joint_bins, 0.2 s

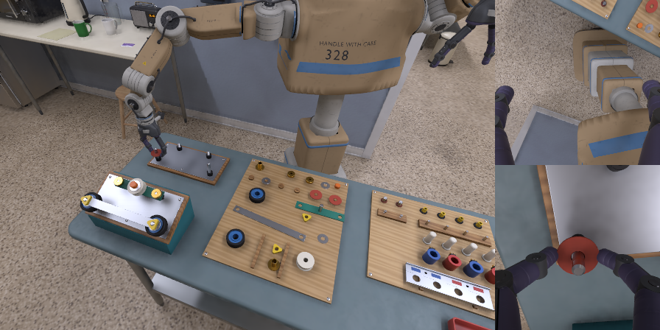R joints 77 97 -124 66 -47 18 11, 100 -717 940, 0 0 -100, 58 82 0, 38, tips 0 -27 146, 0 27 147. L joints 149 27 -102 113 -85 54 -97, 282 200 1341, 0 0 -100, 0 -100 0, 126, tips 0 75 146, 0 -74 147. Torso joints 663. Base. Camera 915 -449 1653, -70 8 -71, 11 99 0

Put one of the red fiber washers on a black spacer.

127 125 123 127 134 130 132 47 128 128 128 128 128 128 128 128 128 128 128 128 128 255 128 128 128 128 128 128 128 128 128 128
